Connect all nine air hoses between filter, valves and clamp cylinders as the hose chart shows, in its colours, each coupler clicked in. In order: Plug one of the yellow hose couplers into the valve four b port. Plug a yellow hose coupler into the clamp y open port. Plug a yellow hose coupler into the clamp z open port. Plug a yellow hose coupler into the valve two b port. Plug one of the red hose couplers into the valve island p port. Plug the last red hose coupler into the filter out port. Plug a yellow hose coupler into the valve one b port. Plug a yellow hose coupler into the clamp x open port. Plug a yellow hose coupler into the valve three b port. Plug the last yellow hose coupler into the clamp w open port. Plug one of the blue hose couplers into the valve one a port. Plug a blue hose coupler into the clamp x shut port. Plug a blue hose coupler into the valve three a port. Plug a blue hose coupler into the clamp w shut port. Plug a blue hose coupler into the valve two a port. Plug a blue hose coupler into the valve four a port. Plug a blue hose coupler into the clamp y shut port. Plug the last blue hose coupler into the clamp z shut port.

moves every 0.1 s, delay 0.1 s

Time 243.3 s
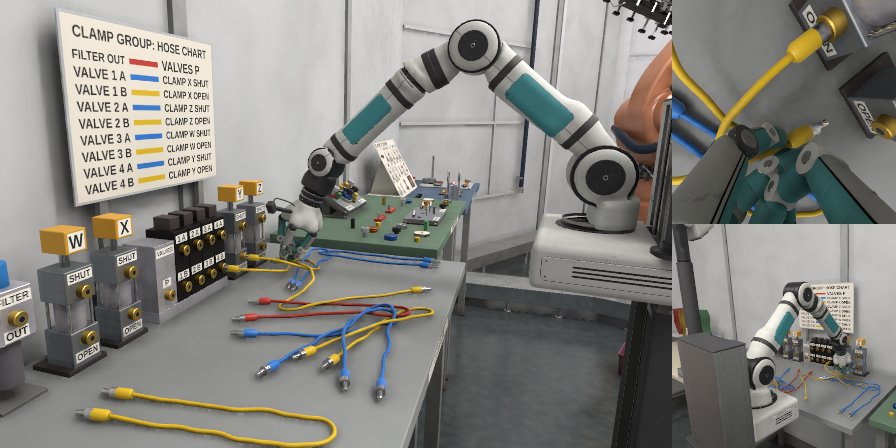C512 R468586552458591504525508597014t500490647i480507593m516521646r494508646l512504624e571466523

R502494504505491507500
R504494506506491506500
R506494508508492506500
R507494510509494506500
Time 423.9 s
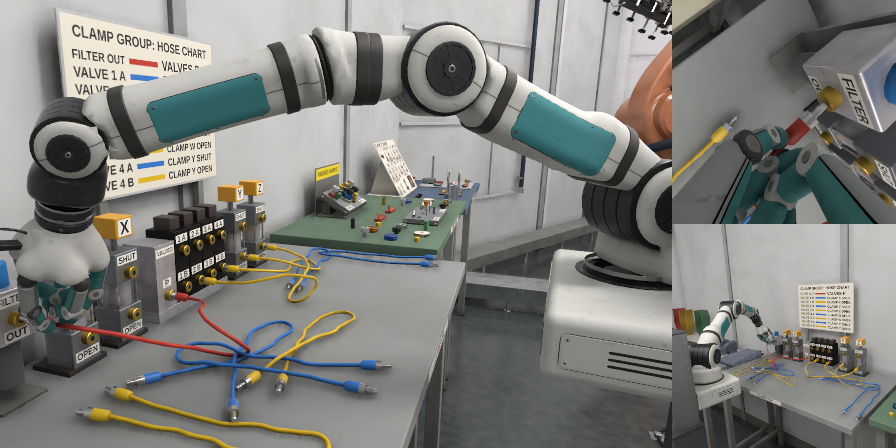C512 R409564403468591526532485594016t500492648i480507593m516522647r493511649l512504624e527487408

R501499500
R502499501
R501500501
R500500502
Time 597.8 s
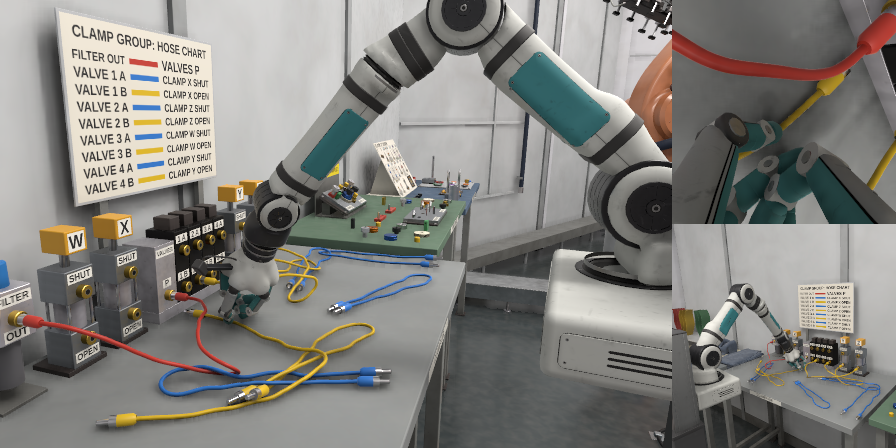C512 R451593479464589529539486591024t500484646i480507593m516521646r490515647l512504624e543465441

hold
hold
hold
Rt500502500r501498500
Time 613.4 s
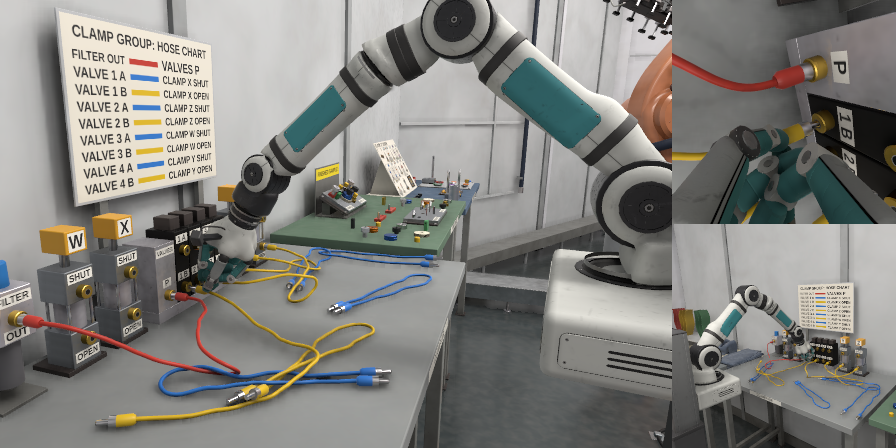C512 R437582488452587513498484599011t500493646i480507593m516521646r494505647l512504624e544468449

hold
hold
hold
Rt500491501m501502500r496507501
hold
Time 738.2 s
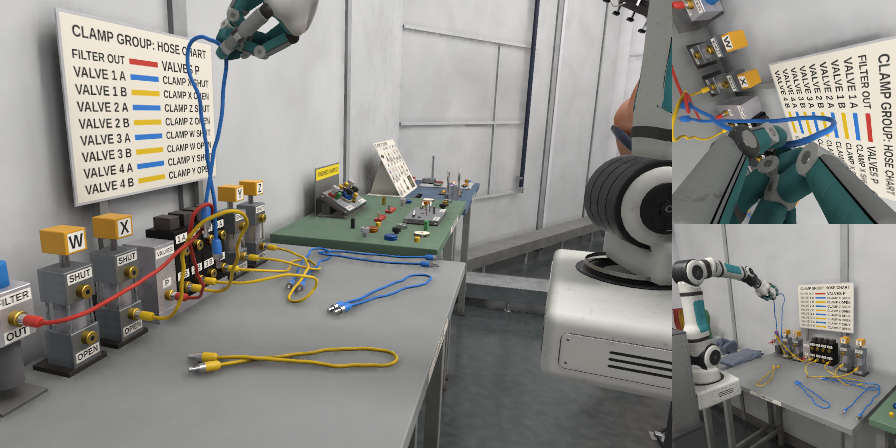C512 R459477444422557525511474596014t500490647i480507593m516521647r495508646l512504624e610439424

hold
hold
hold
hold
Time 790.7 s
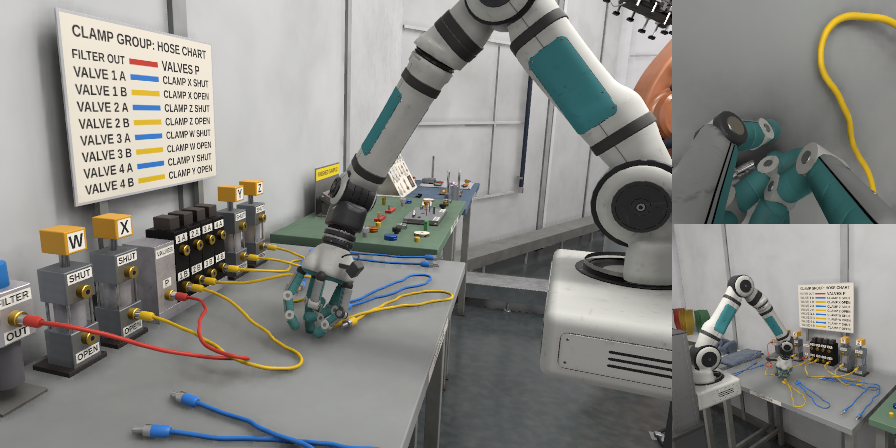C512 R488593463470590468416491554023t500482647i480507593m516521646r486505645l512504624e560456451

Rr507513503
Rr504517503
Rr501507501
Rt500501499r498499500
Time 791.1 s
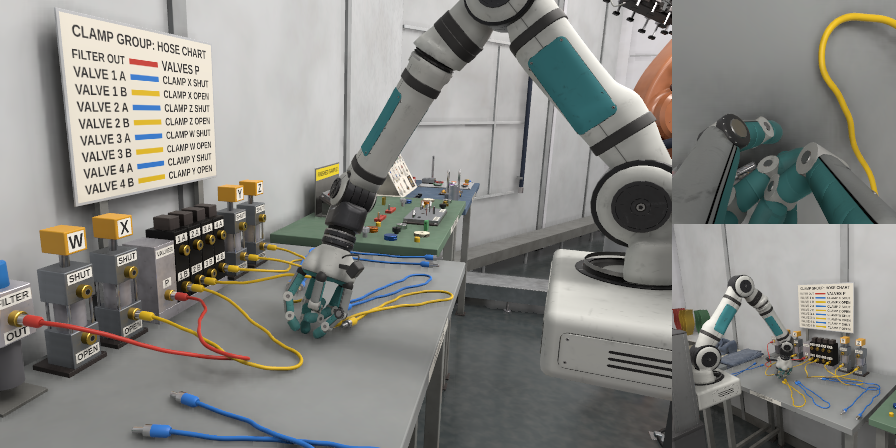C512 R488593462470590468416491554025t500484647i480507593m516521646r494518648l512504624e560456451

Rr497495499
Rr497495499
Rt500499501r496494498
Rt500499501r496493498
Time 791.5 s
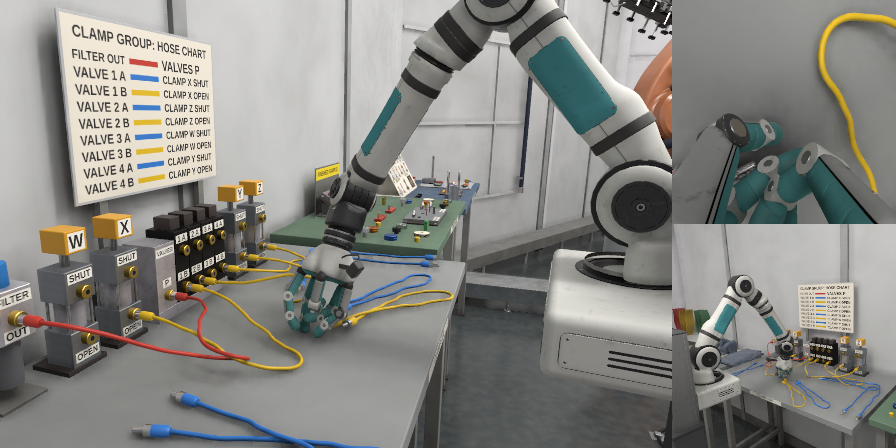C512 R488593462470590468416491554022t500485646i480507593m516521646r491514647l512504624e560456451

hold
Rr500498500
Rr502503501
Rr505508503
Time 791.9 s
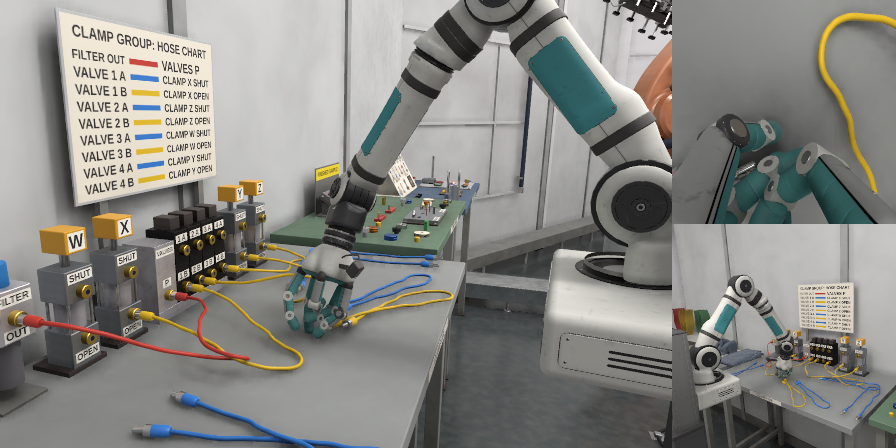C512 R488593462470590468416491554022t500484647i480507593m516521646r488508645l512504624e560456451

R501497500r504508502
R501493500r501503501
R501489500r499499499
R502488501r498498499
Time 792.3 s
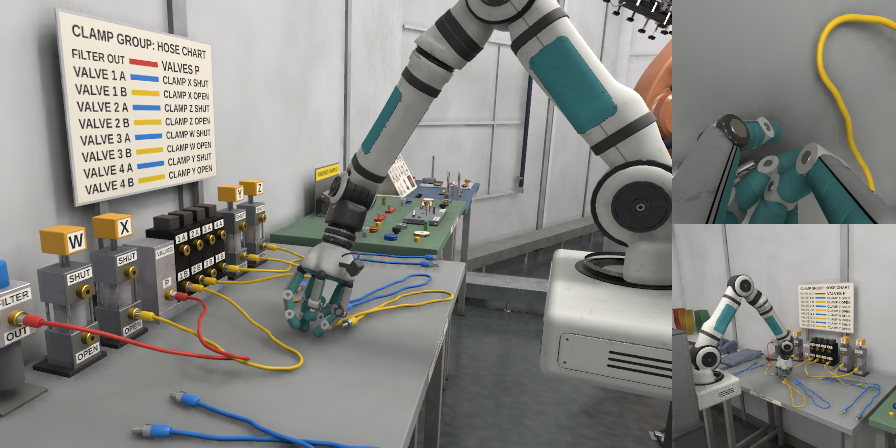C512 R488591462470590468416491554023t500484647i480507593m516521646r492515647l512504624e561455450

R505490504500501500500
R509493508
R513497512499502501500
R515499515499503501500
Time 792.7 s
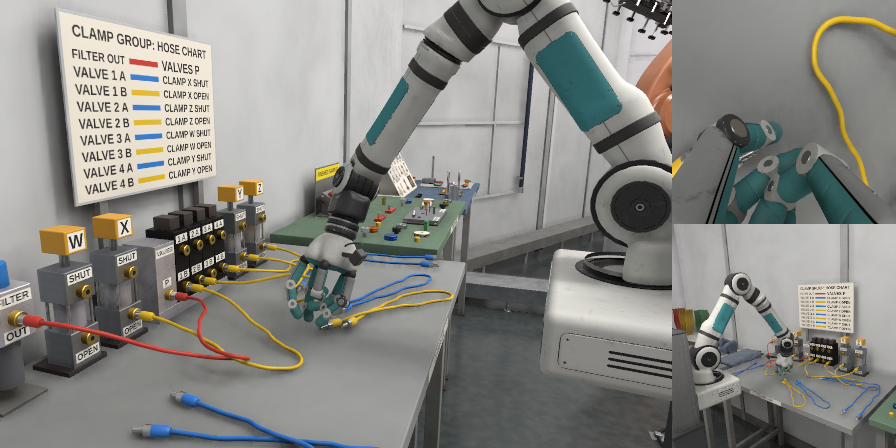C512 R489588464470590468417491554023t500484647i480507593m516521646r491513646l512504624e564453450

R516500516
R517500515500502500500
R518500515500503500500
R517500515500503500500
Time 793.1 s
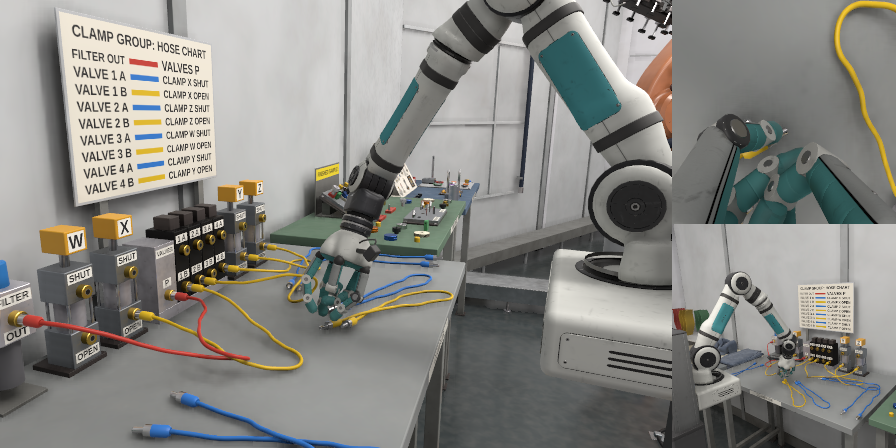C512 R497588471467589468419491558023t500484647i480507593m516521646r491513646l512504624e568452453

R513500512
R510500508500501500500
R506500504
R502499501
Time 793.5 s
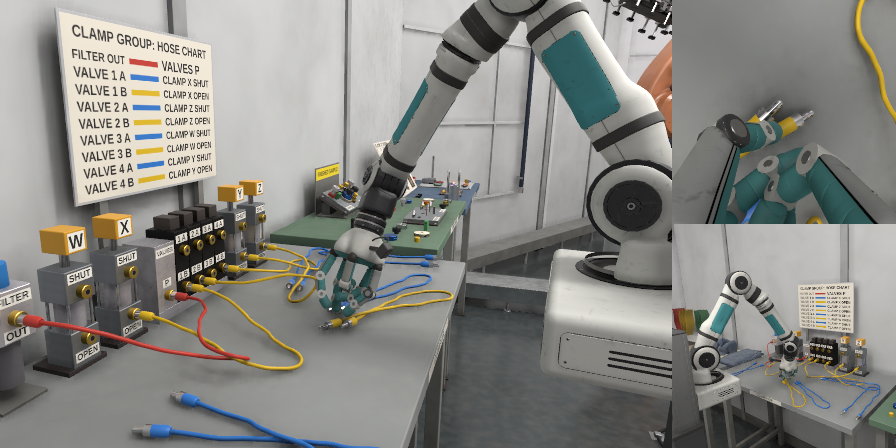C512 R502588476466589469421491560023t500484647i480507593m516521646r491513646l512504624e570452454

hold
hold
R498499498500498500500
R494499496501496500500
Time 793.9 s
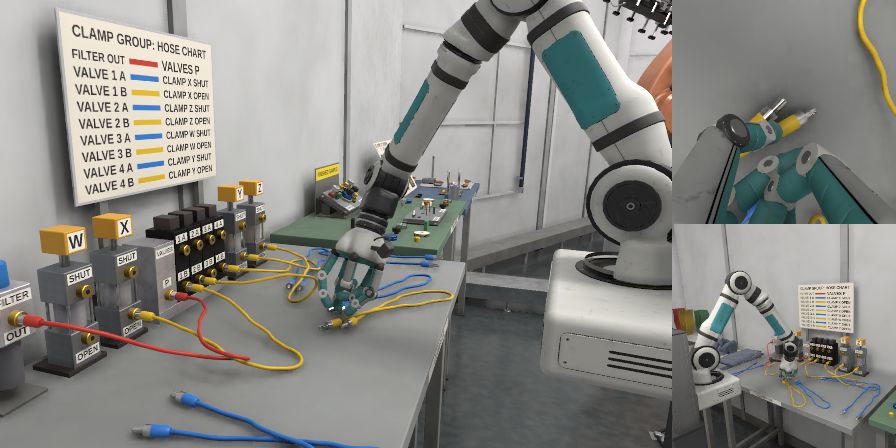C512 R502588476467589469421491560023t500484647i480507593m516521646r491513646l512504624e570452454

R491499494502494499500
R489499492502492499500
R489498491502492499500
R490499492502493499500
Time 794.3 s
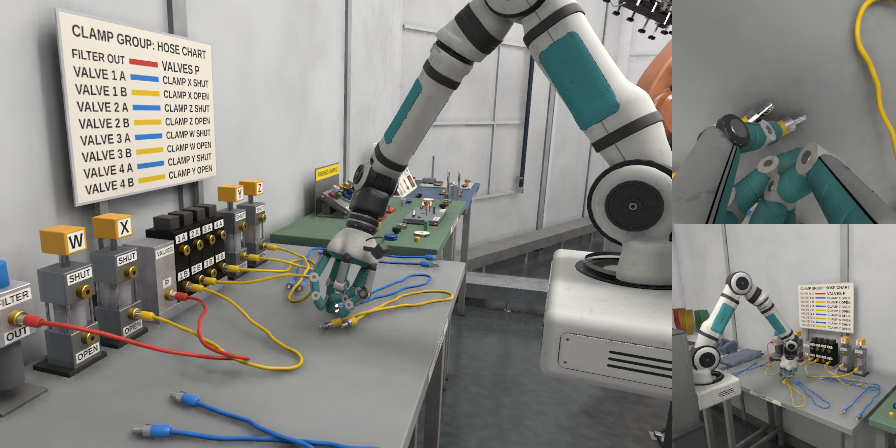C512 R497588473471590468415491551023t500484647i480507593m516521646r491513646l512504624e566453453

R492501495502494500500
R496503497501496500500
R499504499
R500505500
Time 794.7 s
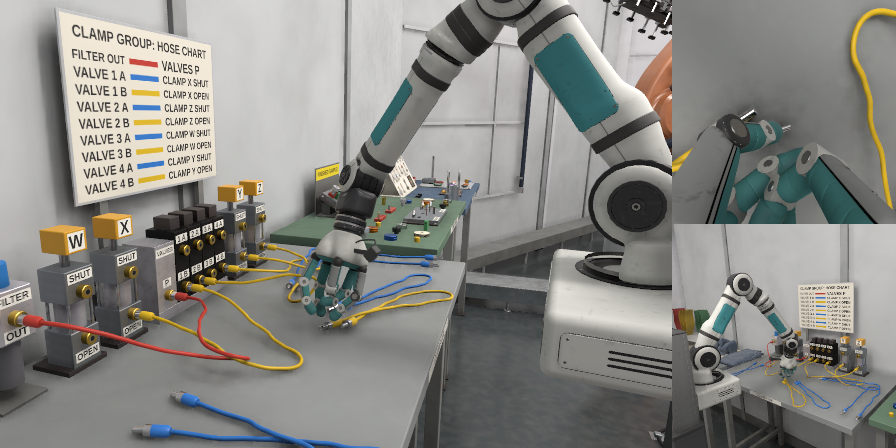C512 R494589471474591468411491545023t500484647i480507593m516521646r491513646l512504624e564454453

R501505500
R501505500
R501504500
R501503500t500500499
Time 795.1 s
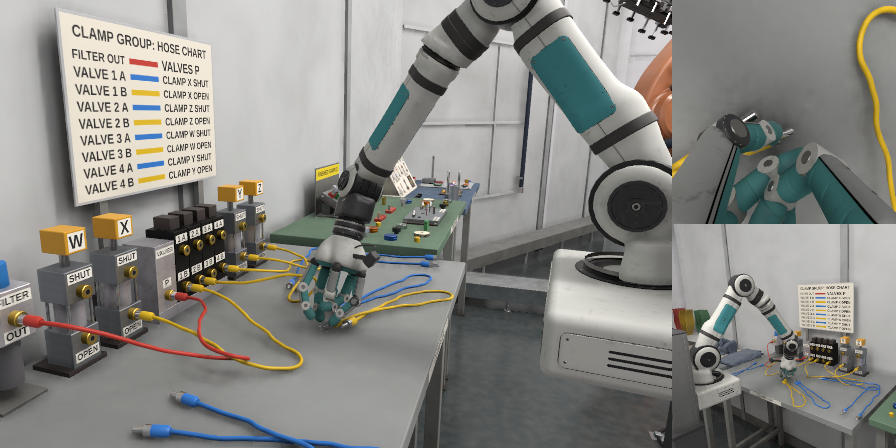C512 R494591471474591468411491545023t500484647i480507593m516521646r491513646l512504624e563455454

Rt500499500
R501500500
hold
hold
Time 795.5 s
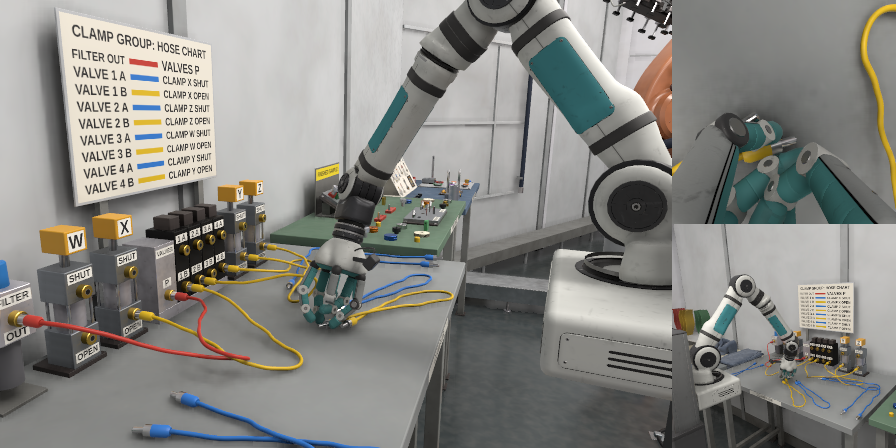C512 R494592471474591468411491545023t500484647i480507593m516521646r491513646l512504624e562456454

Rt500490500r495507500
Rt500486499
Rt500485500r495507499
Rt500490500r494507500
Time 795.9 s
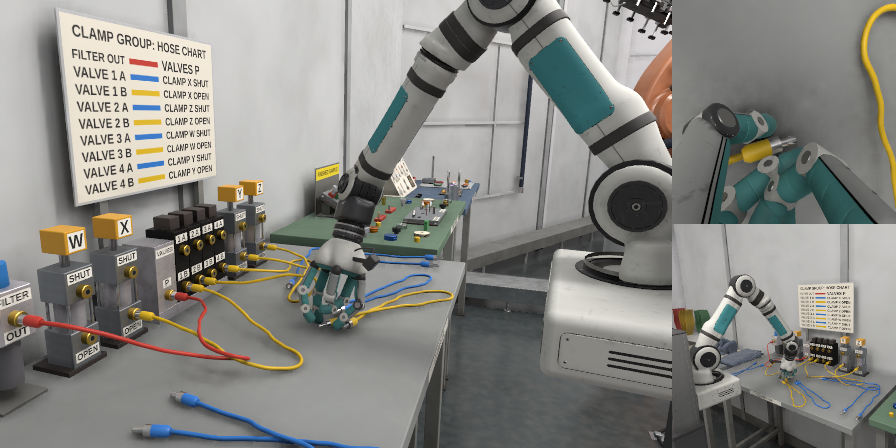C512 R494592471474591468411491545036t500471646i480507593m516521646r486519646l512504624e562456454

Rr493509500
hold
hold
Rr499502501
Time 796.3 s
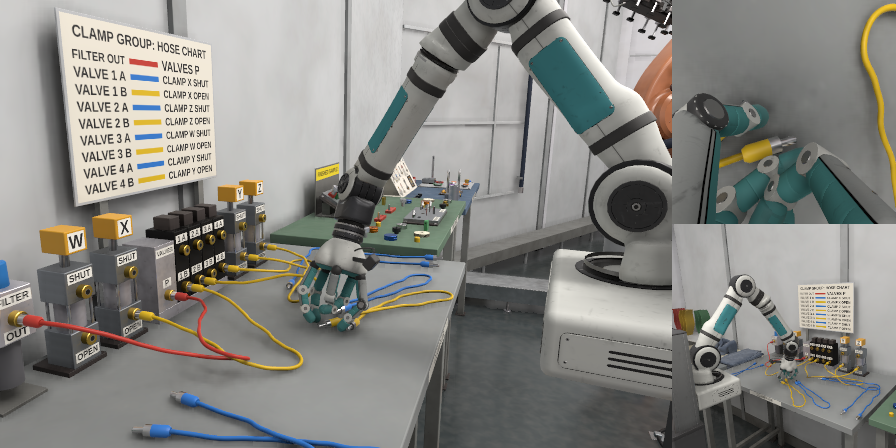C512 R494592471474591468411491545047t500466646i480507593m516521646r480527646l512504624e562456454

Rr499502501
Rr498502502
Rr498503502
Rr497503502
Rr496503502
R502500500r496503502
R503500499r495504501
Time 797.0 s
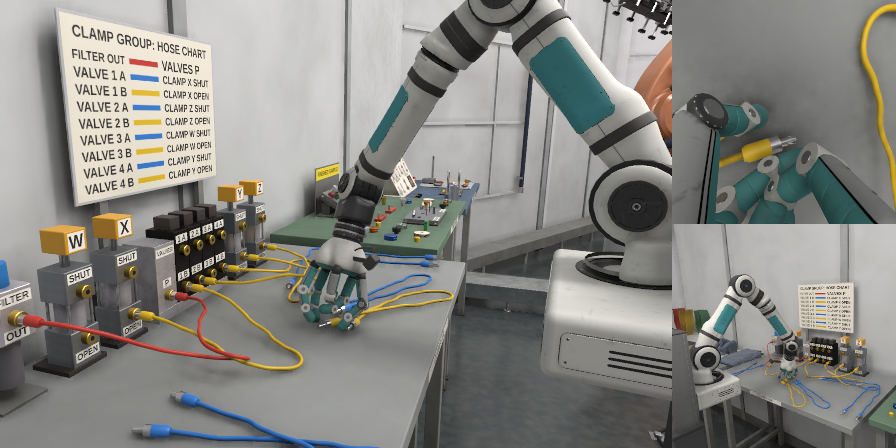C512 R494592471474591468411490545047t500466646i480507593m516521646r480528647l512504624e562455454

R505500499
R507500498r494502500
R508500498r495499499
R508501498r496495499
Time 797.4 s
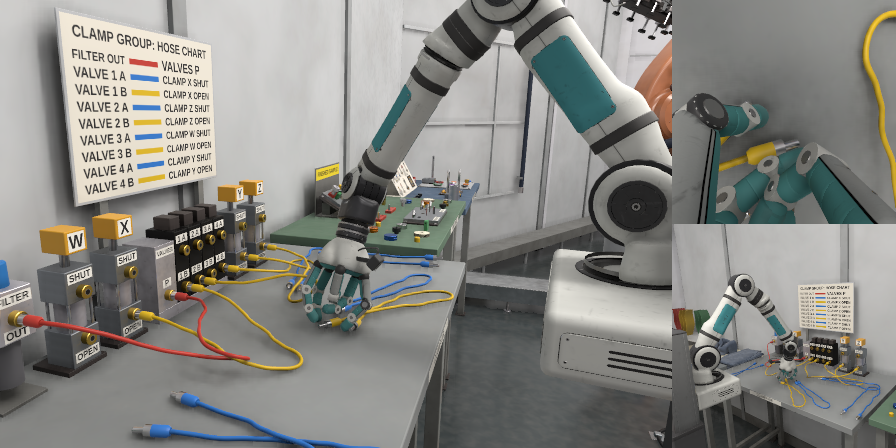C512 R496592470474591468411490545050t500466646i480507593m516521646r477531647l512504624e564455453

R507501498r499492498
Rr501491499
R503500499r504492500
Rr506497501
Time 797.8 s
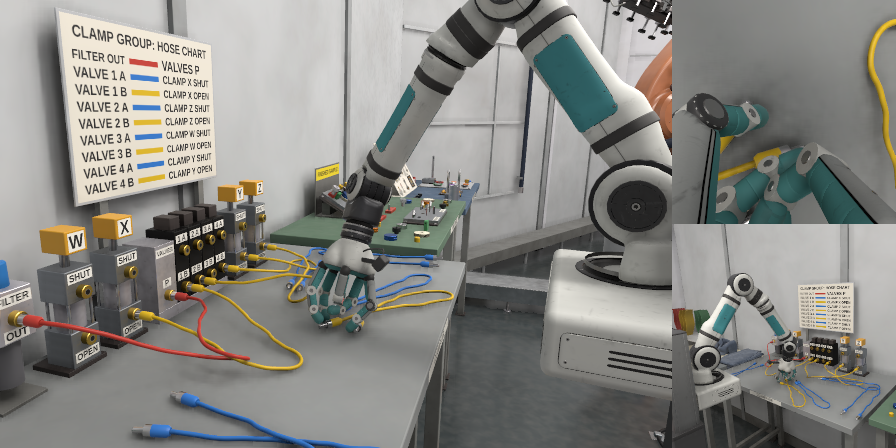C512 R498592470474591468411490545045t500466646i480507593m516521646r479523645l512504624e564454453

Rr506503503
Rr504508502
Rr498508501
Rr494507499
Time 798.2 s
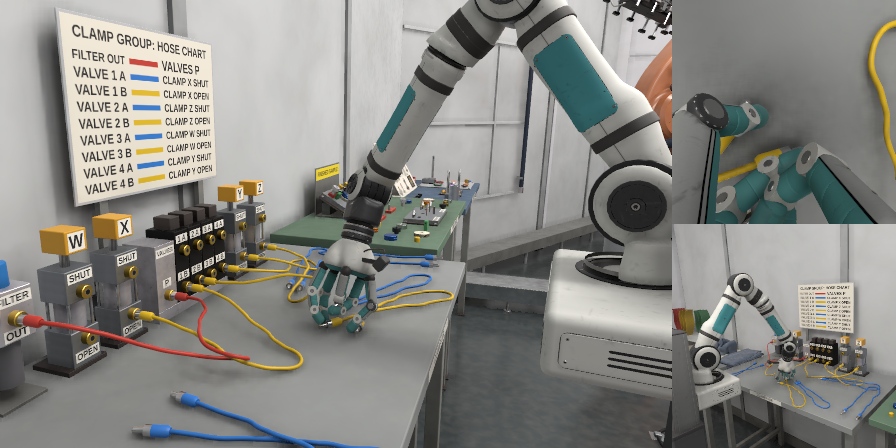C512 R498592470474591468411491545045t500466646i480507593m516521646r484528648l512504624e564454453

Rr494502499
R500497500r493500498
R500495501r493498499
R500493501r498498500
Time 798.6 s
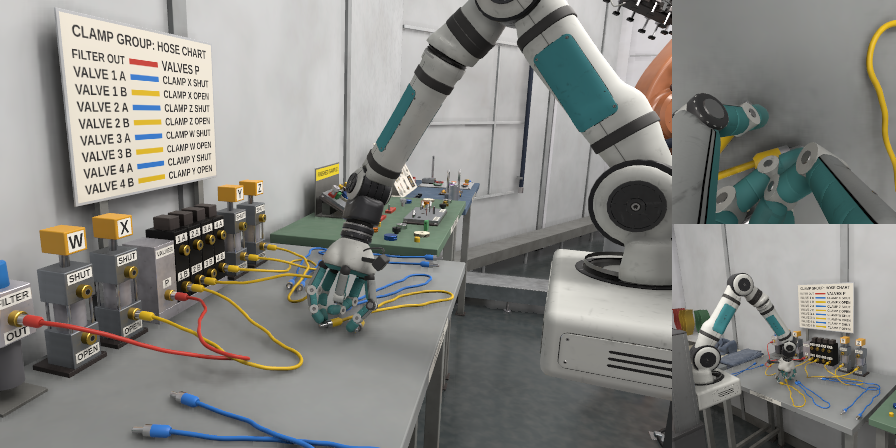C512 R498591470474591468411491545049t500466646i480507593m516521646r476529646l512504624e565454453

R500491501r502499501
R501491502500501500500r504500501
R503494505499503500500
R507497508498505501500r502500500
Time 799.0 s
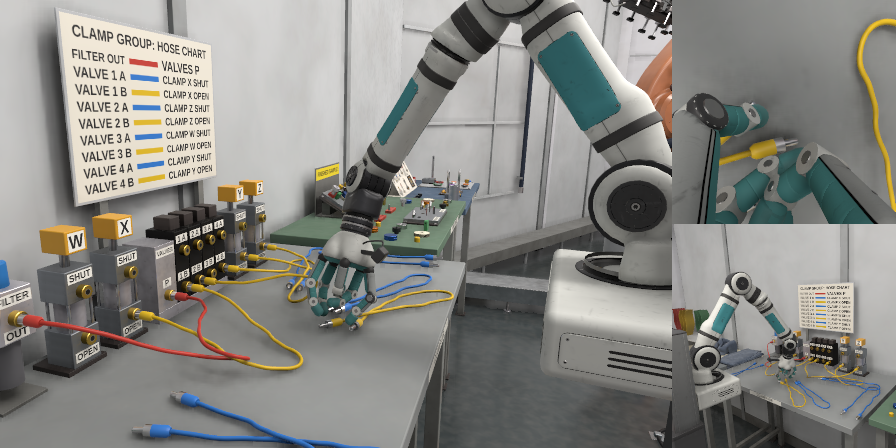C512 R498588471474591468412491547048t500466646i480507593m516521646r478528647l512504624e567453452

R509499511498506502500
R510500511498507502500
R509500511498507501500
R507500508498505501500
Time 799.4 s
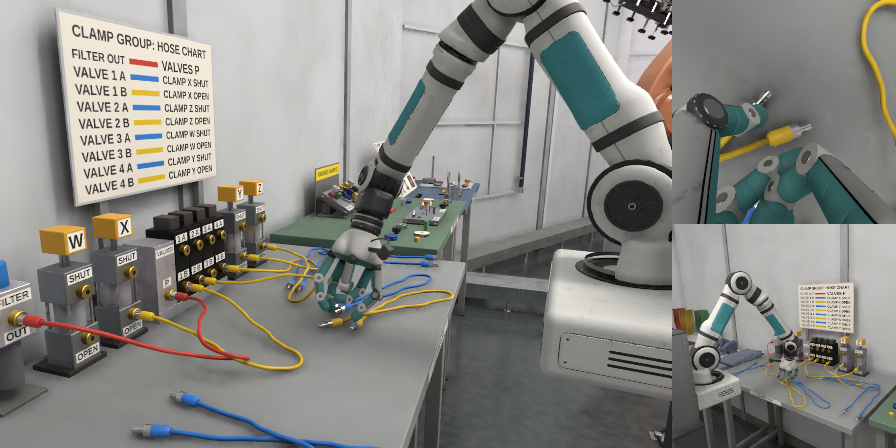C512 R501588475469590468417490555048t500466646i480507593m516521646r479528647l512504624e569452454

R505500505499503500500
R503500502499502500500
hold
hold
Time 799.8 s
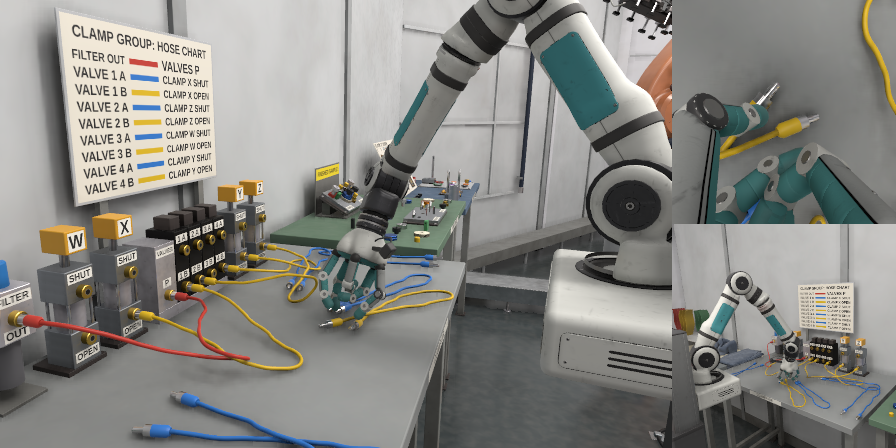C512 R503589477467589468419491558048t500466646i480507593m516521646r479528647l512504624e570452455

Rt500506500r504495500
Rt500513501r505493501
Rt500513501r505493501
Rt500512500r505493501
Rr505493500
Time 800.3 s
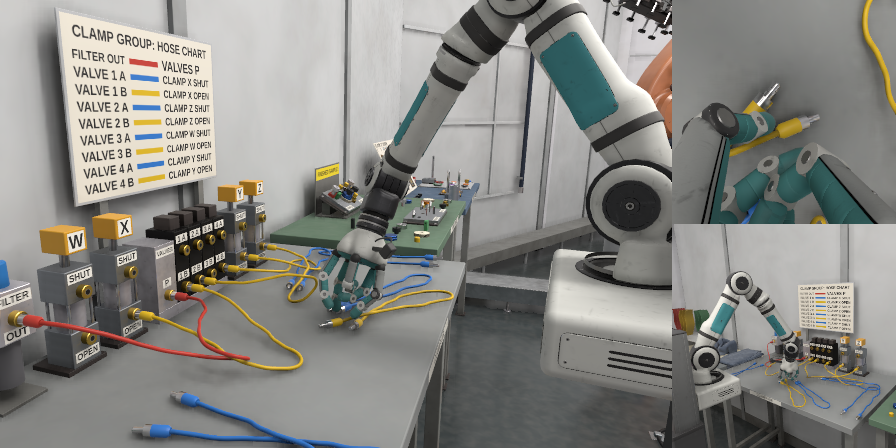C512 R503589477467589468419491558034t500478648i480507593m516521646r484522648l512504624e570452455

Rr506492499
hold
Rt500501500
hold
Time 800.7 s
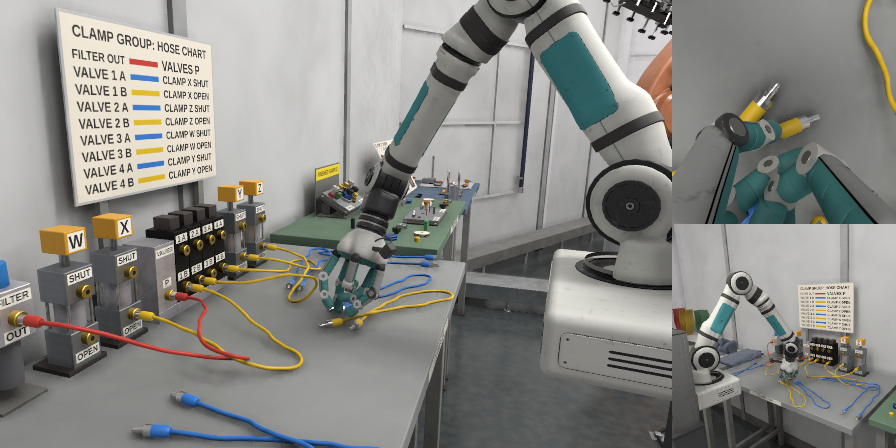C512 R503589477467589468419491558024t500483647i480507593m516521646r490514647l512504624e570452455

hold
R501501499501502500500
R501502499501505500500
R502504499500508500500
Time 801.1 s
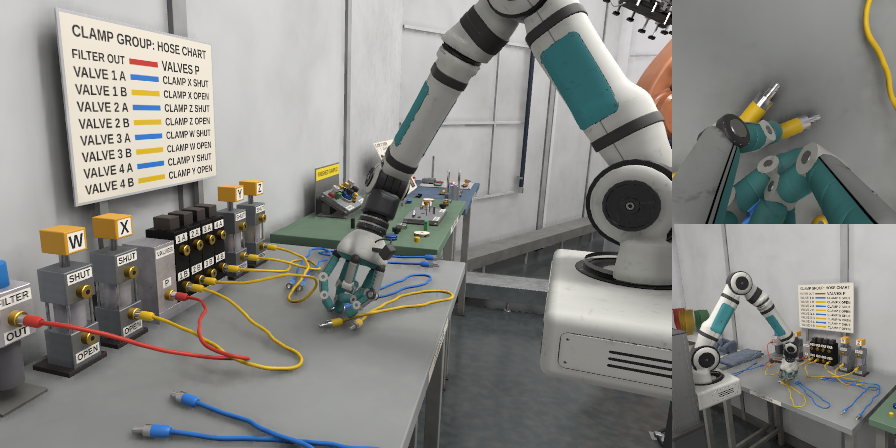C512 R503589477466589470421491561023t500484647i480507593m516521646r490513647l512504624e570452455

R502505499500509500500
R502505499500506500500
R501504499501503500500
R501503500
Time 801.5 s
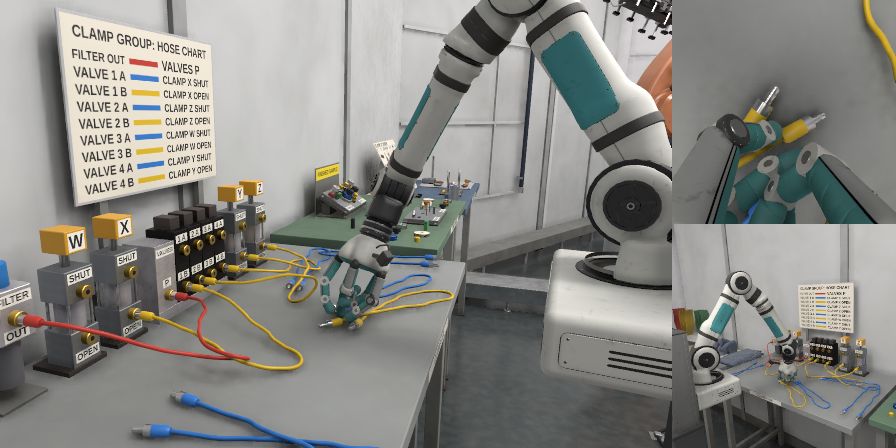C512 R503592476464589473428491568023t500484647i480507593m516521646r490513647l512504624e569452455

R501503500
R501503500
Rt500500499
Rt500500499
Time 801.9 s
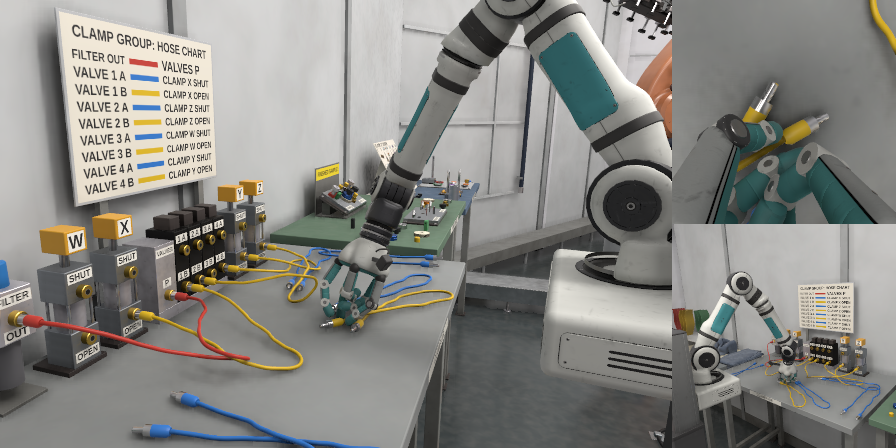C512 R503593477464589474428490568022t500484647i480507593m516521646r491513646l512504624e569453455

Rt500501498
Rt500500499r499500501
Rt500499501r498500501
Rr497500501
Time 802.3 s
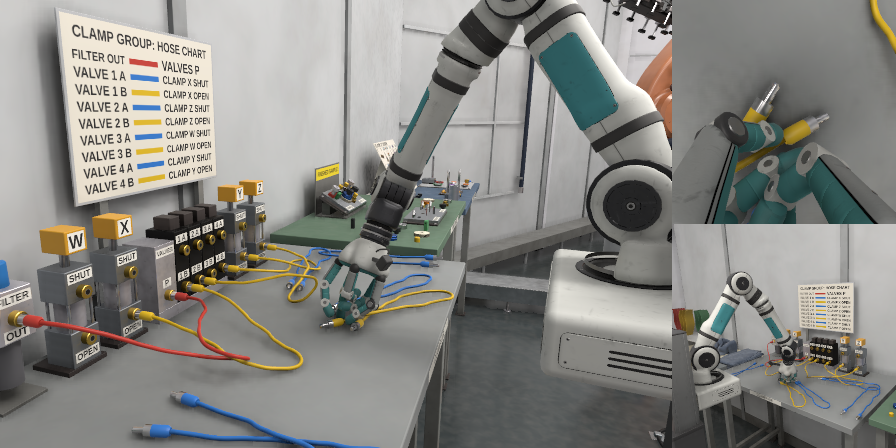C512 R503593477463589474428490568022t500485645i480507593m516521646r491513646l512504624e569453455

hold
Rt500500501r496501501
Rt500502499r495501501
Rt500503498
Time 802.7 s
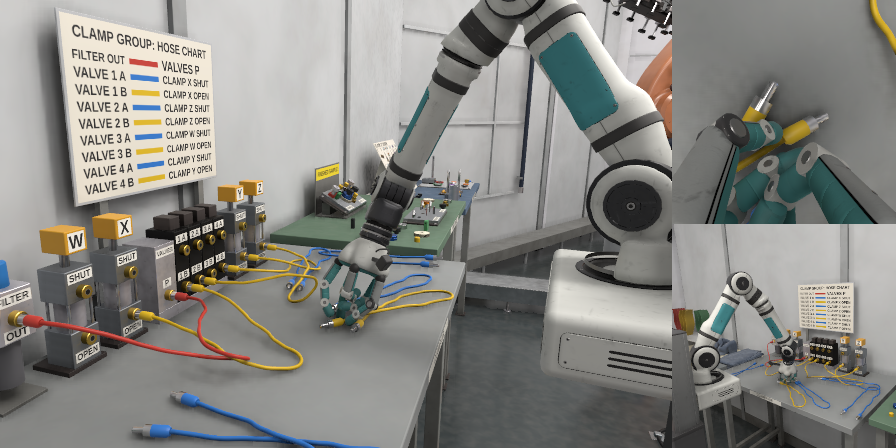C512 R503593476464589474428490568022t500485646i480507593m516521646r491513646l512504624e569453455

Rr495502502
Rt500499501
Rt500497502r495502503
hold
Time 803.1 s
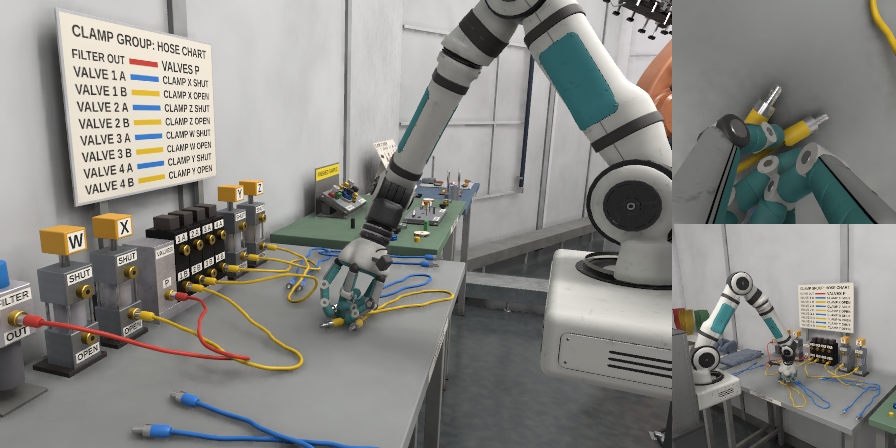C512 R503593476463589474428490568022t500486646i480507593m516521646r490513646l512504624e569453455

hold
Rt500501498r495503503
R501501500t500503495
Rt500503496r495503502
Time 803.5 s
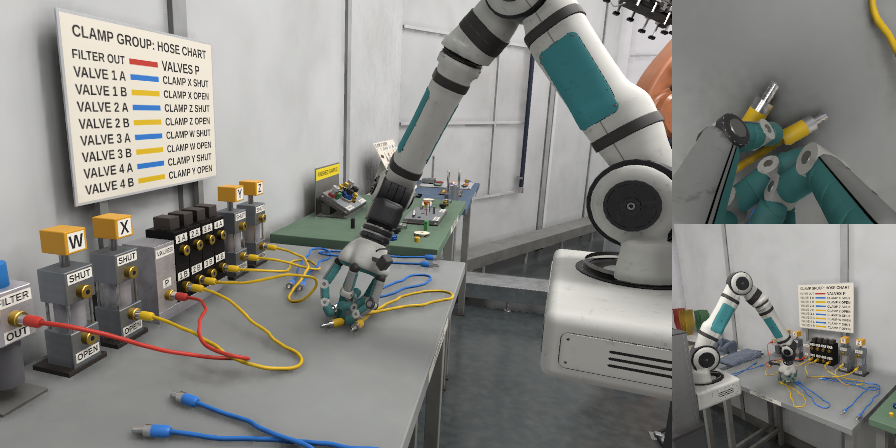C512 R503593477463589474428490568021t500486644i480507593m516521646r491513647l512504624e569453455

R502502499t500499501r495504502
R502502498t500497504r495504501
Rt500497504r494504501
Rt500498502
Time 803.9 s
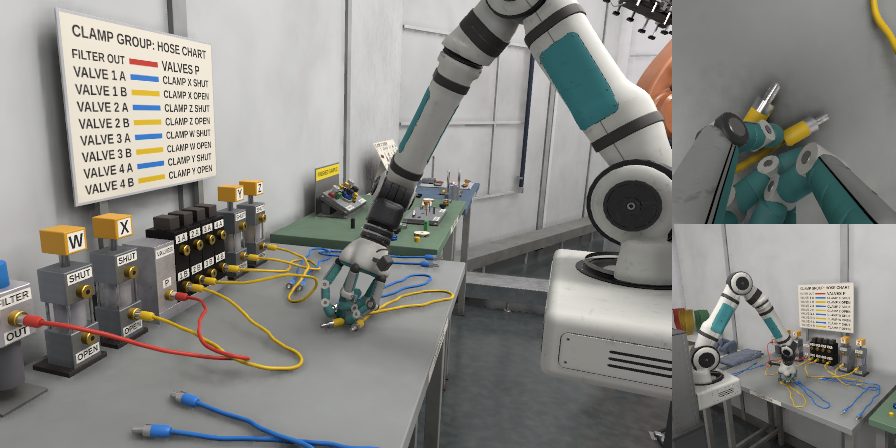C512 R503593476463589474428490568022t500485646i480507593m516521646r490514646l512504624e569453455

Rt500501499r494502502
Rt500504496r494500503
Rt500505495r496497502
Rt500499500r498494501
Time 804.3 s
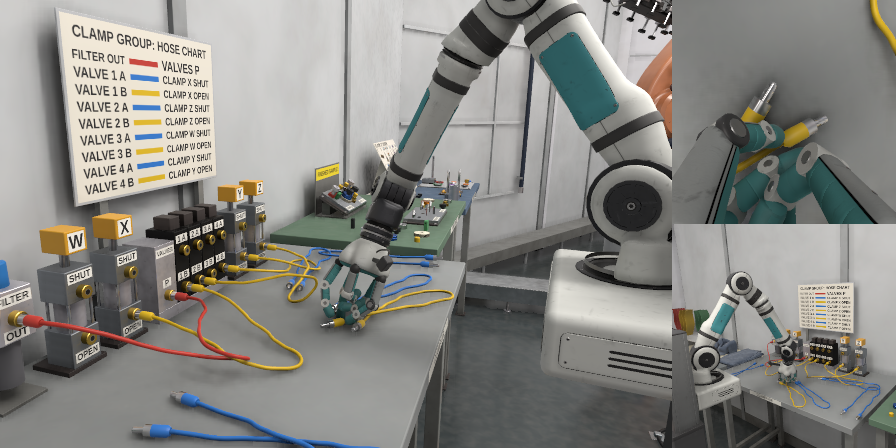C512 R503593476463589474428490568020t500489642i480507593m516521646r490514646l512504624e569453455

Rt500495504r498493501
R502502499499500500500r497495501
R502501499r496499502
Rt500501500r493504502
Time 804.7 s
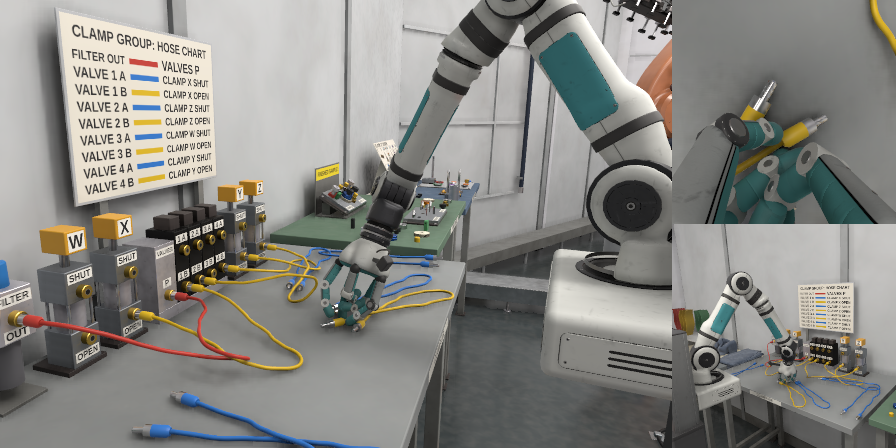C512 R503593476463589474428490568019t500485646i480507593m516521646r493508646l512504624e569453455

R503501499t500505496r492508502
Rt500506495r495506500
R502500500t500504495r495508501
R501500500t500503496r494510502
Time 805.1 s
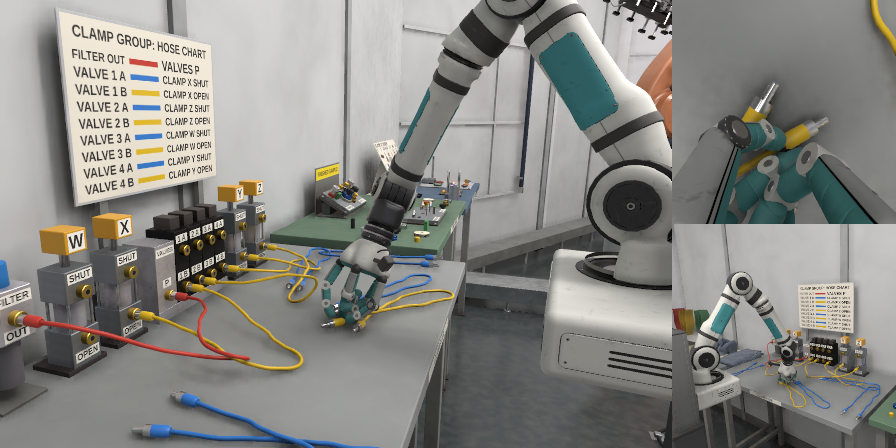C512 R503593476463589473428491568018t500491641i480507593m516521646r490513645l512504624e569453455

Rt500498498r495509504
Rt500518488r505494500
Rt500523484
Rt500517492
